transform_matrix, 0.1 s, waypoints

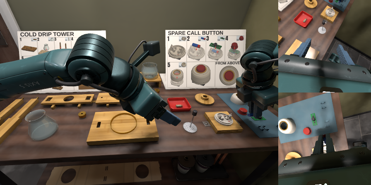R 419 -402 74, 0 -43 -90, -100 -1 0, 9. L 363 -80 147, 25 -66 -71, -94 -34 0, 78. Base. Camera 118 -4 364, 83 -4 -56, -4 -100 0
right matrix: 0.006 -1.000 0.004 0.419 -0.904 -0.008 -0.427 -0.402 0.427 -0.001 -0.904 0.074; gripper: 0.009
left matrix: 0.240 -0.939 0.247 0.363 -0.664 -0.344 -0.664 -0.080 0.708 -0.004 -0.706 0.147; gripper: 0.078
base: 0.000 0.000 0.000

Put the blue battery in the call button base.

right matrix: 0.006 -1.000 0.005 0.422 -0.907 -0.008 -0.421 -0.388 0.421 -0.002 -0.907 0.075; gripper: 0.006
left matrix: 0.240 -0.939 0.246 0.363 -0.664 -0.344 -0.664 -0.080 0.709 -0.004 -0.706 0.147
